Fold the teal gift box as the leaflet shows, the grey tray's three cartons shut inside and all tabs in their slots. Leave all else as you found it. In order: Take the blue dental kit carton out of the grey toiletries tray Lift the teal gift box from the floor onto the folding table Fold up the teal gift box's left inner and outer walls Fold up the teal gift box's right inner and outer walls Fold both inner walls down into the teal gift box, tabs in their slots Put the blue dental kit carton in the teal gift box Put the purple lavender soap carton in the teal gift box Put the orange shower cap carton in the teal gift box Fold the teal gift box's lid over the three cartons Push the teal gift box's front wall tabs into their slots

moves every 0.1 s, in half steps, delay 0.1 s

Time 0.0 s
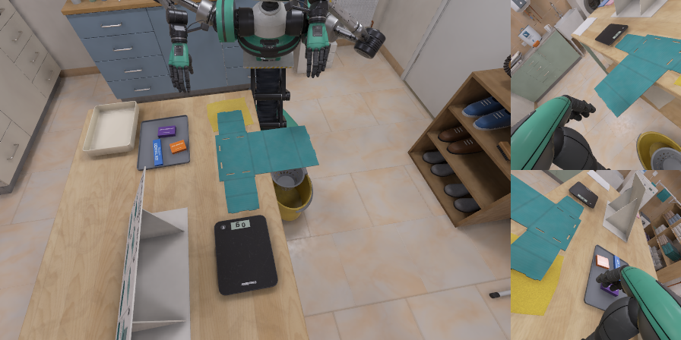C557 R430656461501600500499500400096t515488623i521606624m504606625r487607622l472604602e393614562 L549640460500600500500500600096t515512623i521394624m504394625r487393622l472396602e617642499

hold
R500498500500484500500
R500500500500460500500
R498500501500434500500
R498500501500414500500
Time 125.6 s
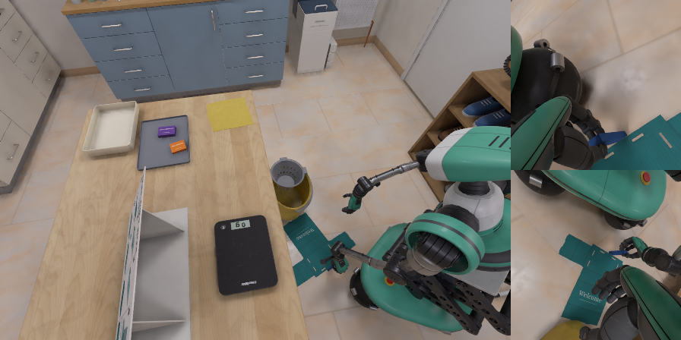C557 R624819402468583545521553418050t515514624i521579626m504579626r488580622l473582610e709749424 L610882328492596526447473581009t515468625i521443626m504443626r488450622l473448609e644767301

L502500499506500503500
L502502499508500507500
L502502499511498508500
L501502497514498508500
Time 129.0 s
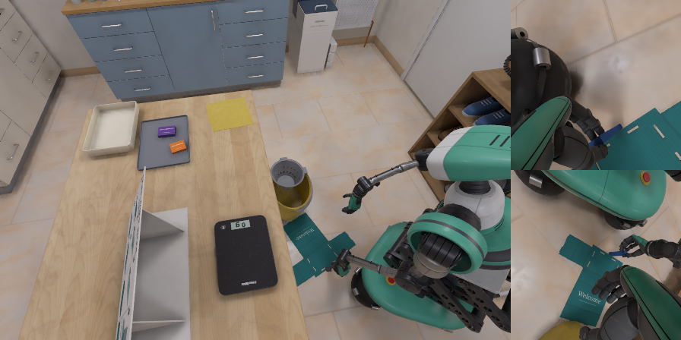C557 R624819402466583545524553419050t515514624i521579626m504579626r488580622l473582610e708749427 L611883328481589542450454573011t515468625i521442626m504442626r488450622l473448609e653766294

L484502504501506502500t501485495 B500489514
L484500504503506501500 B500488516
L484500504503506501500t501483495 B501487517
L482502505501508502500t501481494i500510497m500506498 B501486518
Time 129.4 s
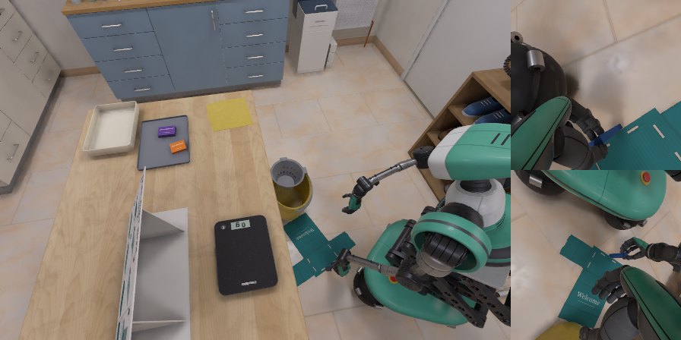C557 R623819401464583543527553420050t515514624i521579626m504579626r488580622l473582610e706749431 L610883328481589542450454574011t515468624i521442626m504442626r488450622l473448609e655767296

L481502506501508502500 B500485519
L481500506503508501500 B500484520
L481502506503508501500 B501483520
L479502507501508502500t501482495 B501483521
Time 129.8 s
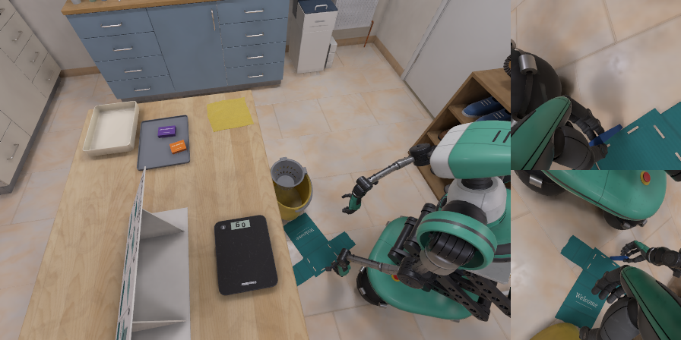C557 R623819401462583541532553422050t515514624i521579626m504579626r488580622l473582610e704749435 L611883328481589542450454574010t515467624i521442626m504442626r488450622l473448609e657767299

L479502507501508502500t501483495m501506498 B501483522
L479502507503508501500t501484495i499509497 B501483522
L479502507503510501500t501485495 B501483522
L479502507503510501500t500486495i499508497m500505498 B500483522
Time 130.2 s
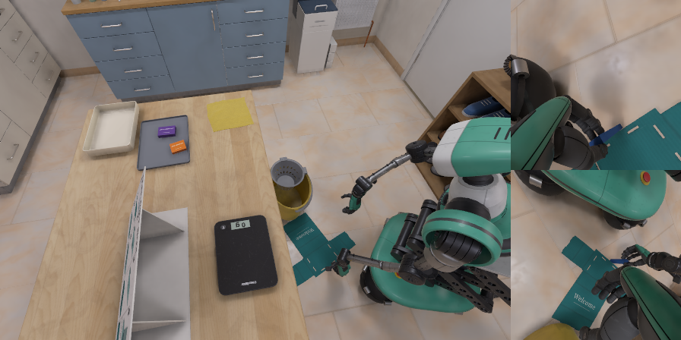C557 R622819401459583538537553424050t515514624i521579626m504579626r488580622l473582610e700749440 L610883328481589542450455574011t515468625i521442626m504442626r488450622l473448609e659767302

L479502507501508502500t500486496i500508498 B500483521
L481500506501508502500t501485495 B501484521
L481500506503508501500t501482494i500510497m501506498 B501484520
L481502506503508501500 B501484520
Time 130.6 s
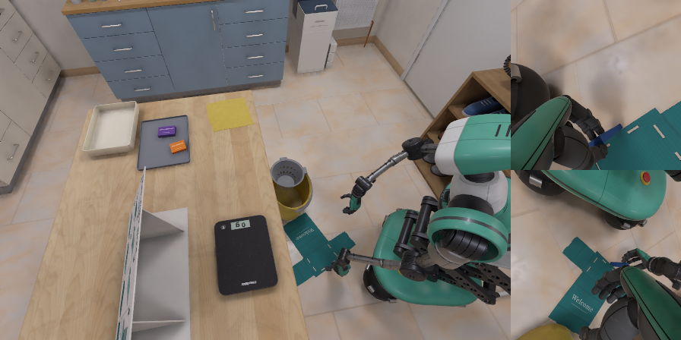C557 R622819401457583535542553426050t515514624i521579626m504579626r488580622l473582610e697749445 L610883328481589542450454574011t515468624i521442626m504442626r488450622l473448609e660767305

L482502505501508502500t501483495i499509497 B501485519
L483502507501508502500m500506498 B500486518
L483502507503506501500 B500487517
L485500506503506501500t501484495i499508497 B501488516
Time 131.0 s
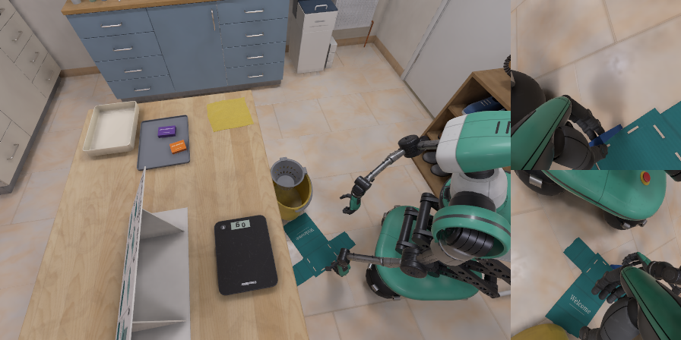C557 R621819400455583533546553429050t515514624i521579626m504579626r488580622l473582610e694749448 L610883328481589542450455574011t515468624i521442626m504442626r488450622l473448609e661767308

L487502505503506501500 B501489514
L489502504t501485496 B500490512
L489500504501504502500m500505498 B500491511
L491500505501504502500t501484495 B500493510
